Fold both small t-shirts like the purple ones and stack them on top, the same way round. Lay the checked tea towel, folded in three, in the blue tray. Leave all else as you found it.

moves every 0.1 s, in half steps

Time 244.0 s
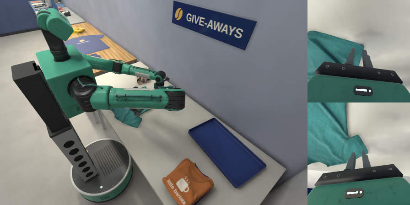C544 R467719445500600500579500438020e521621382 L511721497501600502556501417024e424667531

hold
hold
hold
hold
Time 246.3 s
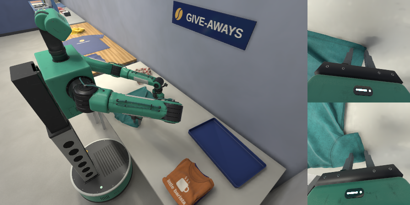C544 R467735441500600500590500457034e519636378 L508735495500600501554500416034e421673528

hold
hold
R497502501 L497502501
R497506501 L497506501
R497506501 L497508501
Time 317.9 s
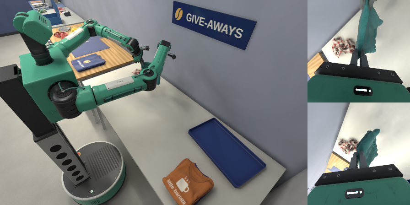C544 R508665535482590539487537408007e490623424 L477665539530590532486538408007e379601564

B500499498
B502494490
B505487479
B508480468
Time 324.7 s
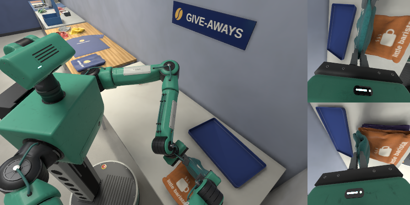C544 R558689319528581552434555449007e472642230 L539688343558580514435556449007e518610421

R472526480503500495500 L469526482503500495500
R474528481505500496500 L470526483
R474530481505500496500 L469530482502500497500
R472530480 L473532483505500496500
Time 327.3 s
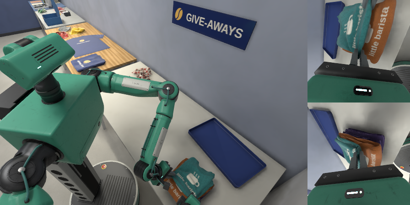C544 R543709307535574558440565453007e453652217 L524709332565573520440565454007e516624399

R491496499 L493498500
R485496498 L486498496
R483498496 L483496494
R486498496 L484496495
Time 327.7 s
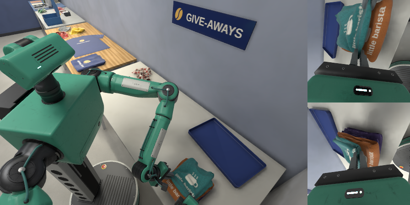C544 R541709306535574558440565453007e451651216 L522708331565573520440566454007e515625397

R491498499
hold
hold
hold
hold
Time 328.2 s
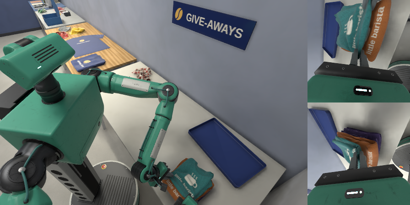C544 R540709306535574558440565453007e450651216 L521708331565573520440565454007e515625397

R497496501500500500525 L497496501501500498524
hold
R496494502 L496496502500500500500
L496494502
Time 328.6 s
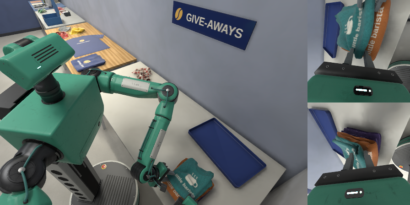C544 R540708306535574558440565453032e450651215 L521708331565573520441566454031e515625396

R496494502
R496494502 L499494502
hold
hold
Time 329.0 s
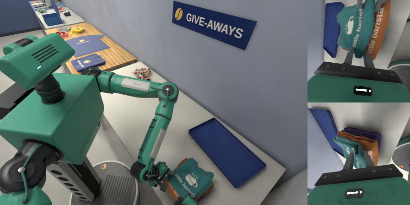C544 R540708306535574558440565453032e450651215 L521707331565573520441566454031e515624396

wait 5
R494498498 L494498498
R490496494 L489496495
R484490488 L482490491
R480484487 L479486489499500502500
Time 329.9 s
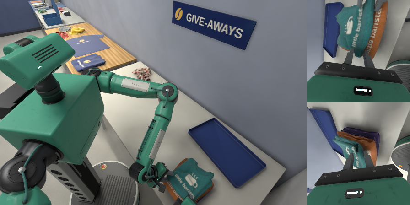C544 R538707304535574558440565453032e448650214 L519707329565573520441566454031e515624395

R479480489499500502500 L479480489
R482476491 L481476493499500502500
R482472491499500502500 L483472494
R483470489498500503500 L484470492496500502500e500482496
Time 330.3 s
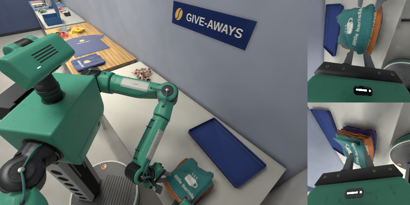C544 R534702301535574557439564453032e444647211 L515702327564574520440565453031e514623393

R485460490495500504500 L483462489495500504500
R487452491494498506500 L485456490496500507500
R487448494494498510500 L490452494495500508500
R491446499491500511500 L495450497491500511500
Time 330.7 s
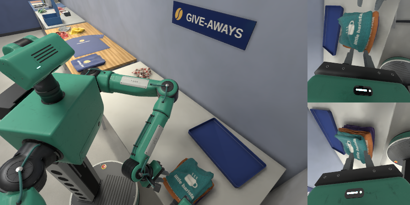C544 R531693299530578555437559450032e443642209 L512693324561578517437560451031e515618395

R501450506490500512500 L504450505489500514500
R511450509486500517500e546466517 L512450510488500516500
R521448518485500519500 L521450518486500517500
R528448527486500517500 L526452526486500517500
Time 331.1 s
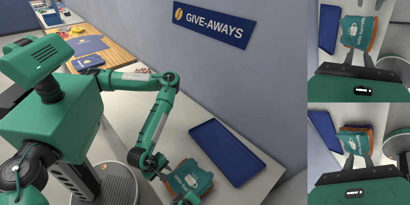C544 R533682300521586547430547446032e452635213 L515682326551585509430548446031e517614406

R527458529489500514500 L526458526487500513500e506486565
R521470523491500511500 L522470521491500511500e502488549
R510482511 L511484512
R501492503497500501500 L502494504
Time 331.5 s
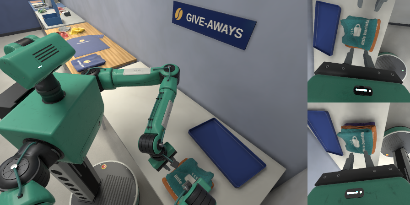C544 R538676305514590542427537443032e462632219 L520676330544590503427538443031e518611417

hold
hold
hold
hold
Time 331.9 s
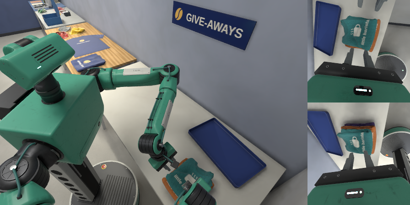C544 R538676304514590541427537443032e462631219 L520676330544590504427538443031e518611417

R500498504 L500498504
L500500504
hold
hold
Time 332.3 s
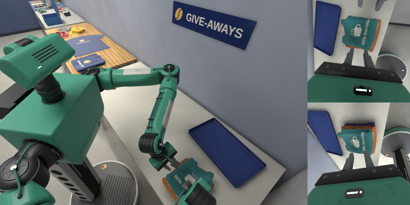C544 R538676305514590541427537443032e462631219 L520676330544590504427538443031e518611417

hold
R499500502 B500502501
B499507506
B497514513
R498496511 B495522520
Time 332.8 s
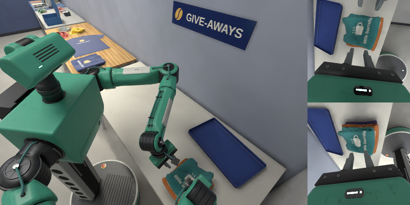C544 R540676310513590542428537442032e465631224 L521676335544590505428538442031e516611423

B493529526
B491536533
B490543539
B489549544
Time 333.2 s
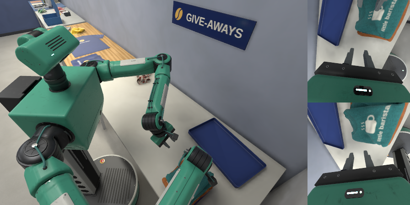C544 R542676340509590542434537435032e477631247 L521676363543590509434538435031e508611450

B487554549
B485557553
B484561557
B484565560
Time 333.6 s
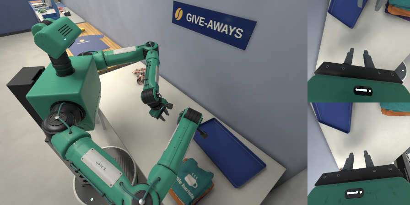C544 R540676390502590543445537425032e490631287 L516676409541590516445538426031e489611493

B483567562
B482569563
B482569563
B482569563
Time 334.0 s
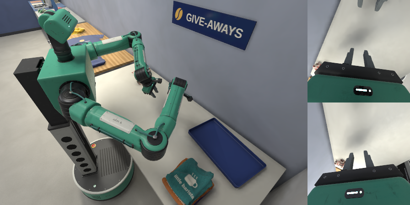C544 R528676448494590543460537416032e498631337 L500676462538590523460538417031e459611539

B482569563
B483565560
B484564559
B485559554
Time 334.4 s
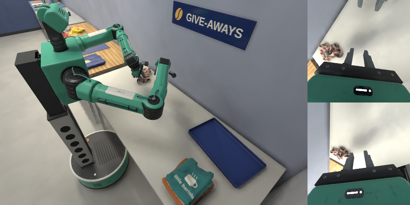C544 R505676500486590541476537410032e496631386 L475676510533590529476538411031e421611577

B486556552
B488549546
B489544541
L500498496 B491538535
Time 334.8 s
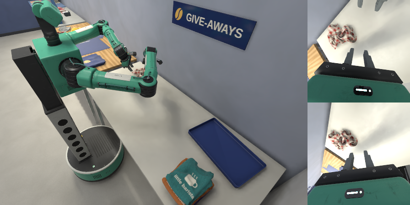C544 R481676538481590538489537408032e489631423 L450676543528590533489538408031e387611602

B493532529
B495525522
B496517516
B498509509
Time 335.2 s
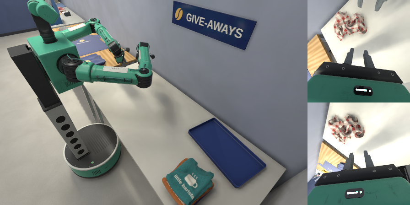C544 R467676556478590537496537407032e483631441 L436676558526590535495538408031e369611612

hold
L502498494500500500500
hold
hold
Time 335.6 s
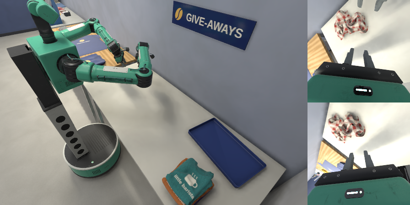C544 R467676556478590537496537407032e483631443 L436676558526590536496538408031e367611613

hold
R496498500496496495500 L490500508496496500500
R498500499495492490500 L489502514493490500500
R500504500491486485500 L487504525487484501500
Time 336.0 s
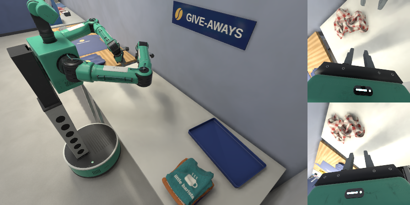C544 R467676556480592535500535406032e483631444 L434676560524591534499535406031e366612614

R500506500489482481500 L487504535485480502500
R501506503487482480500 L487506542483478501500
R504508505488482478500 L488510545483478501500
R503510507488480478500 L490510548482478503500
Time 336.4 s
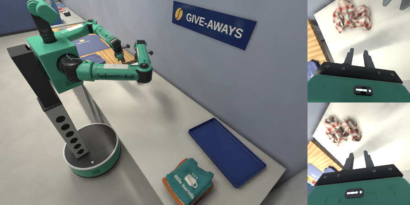C544 R468678556490596524518526405032e483628450 L432678568518595526514524404031e358616621

R505510508487480480500 L495508552483478501500
R504512509487482480500 L497512553483478501500
R504512512488482478500 L498514556483480501500
R503512514488482478500 L499514557483480501500e467516519
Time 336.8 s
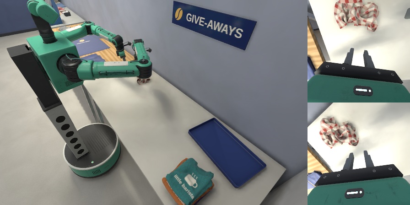C544 R469681558502599514534513407032e482626458 L432681580514598516529511405031e350621626

R503512514487480480500 L500516559485478502500
R500514514490478486500 L502516560489482502500
R501516517494476494500 L505518563493484500500
R503522521497474498500 L511520571496486500500
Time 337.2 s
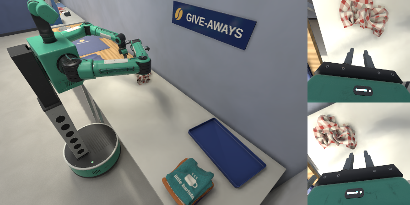C544 R470685562510599508550502413032e481625466 L433685593511599508542503409031e344624629

R506524528496472500500 L514522578497486501500
R507526533496472500500 L517524585499486502500
R508528536496474500500 L519524586497488501500e504510498
R507524530497480501500 L516522572498490499500
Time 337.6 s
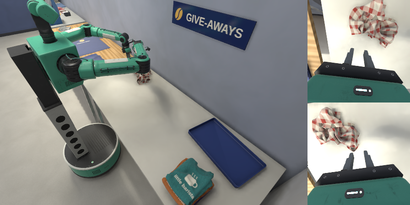C544 R472691569509599506567499425032e479627473 L437691611509599506551501414031e342627630

R506516520498486499500 L512516552500492500500
R504506509500492500500 L507510526
hold
hold
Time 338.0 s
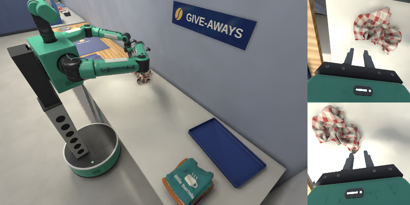C544 R473693572508599506572498430032e478629476 L440693619508599506554501416031e343629629

hold
hold
hold
R499498497
L500496496
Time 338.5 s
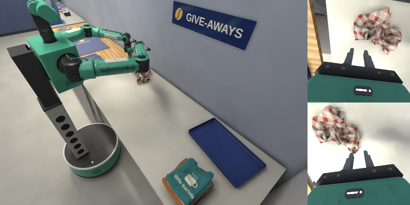C544 R473693572508599506571498430032e478629476 L440693619508599506554501416031e343629629

hold
hold
hold
R503500502501506498500 L494502501500498500503
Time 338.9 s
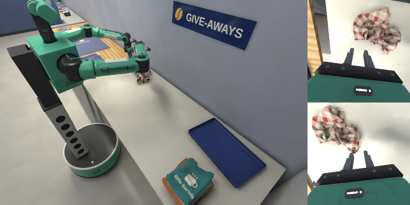C544 R473693572508599506571498430032e478629476 L440693618508599506554501416031e343629629

R507500507503516499500 L491506504
R510502514503526502500 L487512506501496498497
R514502516504532500500 L486514507501494498500
R513504518504534500500 L486516507499494497500
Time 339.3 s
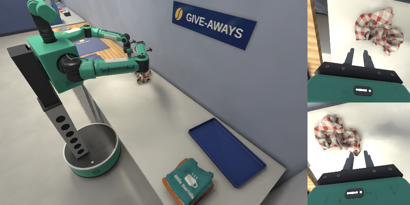C544 R476694575509599507558500419032e477629478 L438696620509599507556501417030e341630630

R513506518504534500500 L487516506499496497500
R511508519506534502500 L488516504501496498500
R511508519506536502500 L491516504501494498500
R511508519504536500500 L491518504501494498500
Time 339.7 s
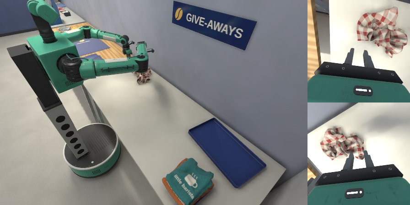C544 R479696579510599508535504406032e476631482 L436700621510599508559500420030e338632631

R509508523504534500500 L492520505500494500500
R507510523504534500500 L493520503500496500500
R507512523506534502500 L496518500501496498500
R507512523507534500500 L496518500501494498500
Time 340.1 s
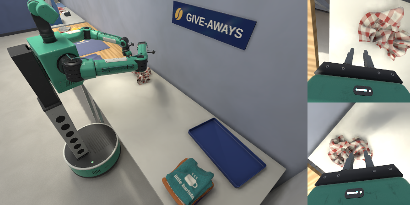C544 R481698585511599508509508401032e474633487 L434704622510599508562500422030e337634631

R507512523506534499500 L497520498499494497500
R507510523504534500500 L497522498499494497500
R505510525505536503500 L498522499500494500500e508508495
R503514525505534503500 L499522497499494502500
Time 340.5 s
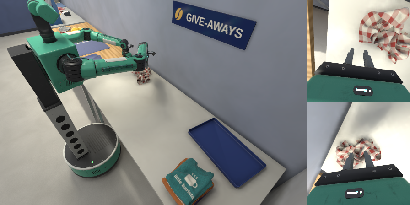C544 R483701590512599509483511402032e471636492 L434709622511599508566499425030e337637631

R501518524505534503500 L502522497499494502500
R501520524506534502500 L504522498498492499500
R501524529506536502500 L506524499498492499500
R498524532503534502500 L507524497499494502500
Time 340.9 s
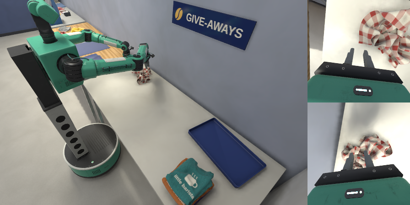C544 R483706597513599509457514411032e466639499 L435715622510599508570498429030e339640630

R493524533503534502500 L510524495499494502500
R491526532505534503500 L513526494497492501500
R492526531505534503500 L512524496498492499500
R495520523504528500500 L510518495500494500500
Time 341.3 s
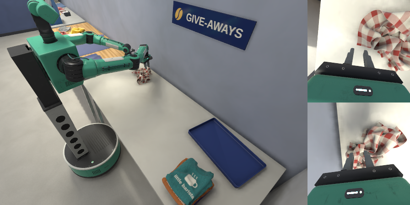C544 R482712604512599508435514425032e458642508 L438721622509599507574498433030e342643627

R495514516504518500500 L508512495
R497506508502510501500 L503506495500498500500
R498500499
hold
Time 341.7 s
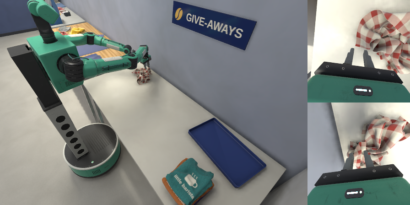C544 R482715607512599508428515432032e455643512 L439723621508599507575498434030e344645626

hold
R499498497
hold
R498502499 L499502497
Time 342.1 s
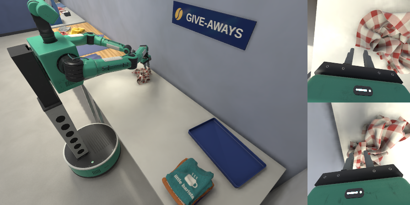C544 R482715607512599508429515432032e455643512 L439723621509599507575498434030e344645626

R500510500 L501508498
R502520501 L504518498
R502532504 L507526497e520510487
R504536505 L509532496
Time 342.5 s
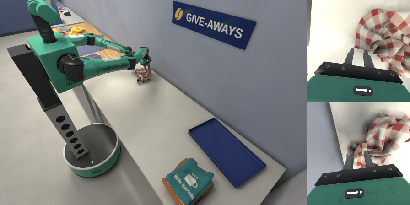C544 R483721608512599508429515431032e452646514 L440728621508599507575498434030e346646625

R504538505 L511532498
R503530502 L508530498
R500522500 L507522497
R497512498 L504512498
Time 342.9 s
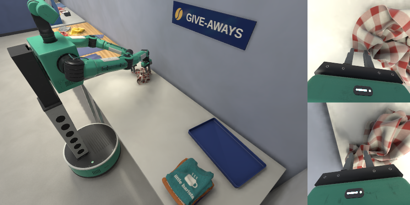C544 R484727610512599508429514432032e445649519 L442734621508599506575498434030e348650622

hold
hold
R499496494
hold
